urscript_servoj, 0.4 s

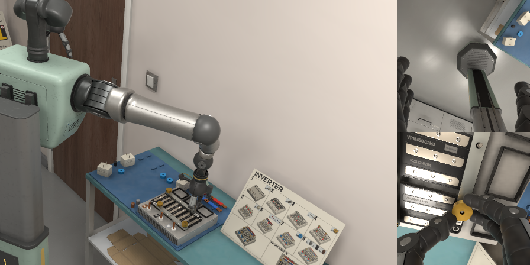R joints 52 92 -90 104 -53 -8 107, 305 -547 88, -1 0 -100, 99 -12 -1, 13, tips 0 -17 144, 23 9 146, 0 14 146, -23 91 139. L joints 150 37 -120 113 -84 46 -114, 438 209 547, 0 0 -100, 0 -100 0, 126, tips 0 76 145, 23 -74 147, 0 -74 147, -23 -74 147. Torso joints 923. Base. Camera -1084 -878 1239, 84 22 -49, 33 -93 14
servoj([0.8997, 1.5995, -1.5711, 1.8152, -0.9165, -0.1383, 1.8609]) # right
rq_move(229) # right
set_thumb([0.000, -0.017, 0.144]) # right
set_index([0.023, 0.009, 0.146]) # right
set_middle([0.000, 0.014, 0.146]) # right
set_ring([-0.023, 0.091, 0.139]) # right
servoj([2.6210, 0.6513, -2.0861, 1.9768, -1.4587, 0.8005, -1.9888]) # left
rq_move(0) # left
set_thumb([0.000, 0.076, 0.145]) # left
set_index([0.023, -0.074, 0.147]) # left
set_middle([0.000, -0.074, 0.147]) # left
set_ring([-0.023, -0.074, 0.147]) # left
set_torso([0.923])
set_base([0.000, 0.000, 0.0000])

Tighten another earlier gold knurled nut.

servoj([0.8899, 1.6046, -1.5629, 1.8215, -0.9170, -0.1353, 2.1435]) # right
rq_move(255) # right
set_thumb([0.000, -0.001, 0.137]) # right
set_index([0.023, -0.003, 0.140]) # right
set_middle([0.000, -0.002, 0.140]) # right
set_ring([-0.023, 0.085, 0.142]) # right
servoj([2.6210, 0.6522, -2.0865, 1.9773, -1.4586, 0.8000, -1.9892]) # left
set_base([0.000, 0.000, -0.0004])
